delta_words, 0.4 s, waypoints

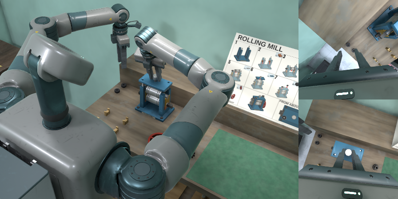R 38 814 1140, 16 93 34, 91 0 -42, 27. L -124 857 1319, 0 100 0, 35 0 -94, 52. Base. Camera 1008, 1 64 77, 100 -1 0

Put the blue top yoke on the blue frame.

R down 21 tipaway 0 close 26 L down 1 tipaway 0 B500500500
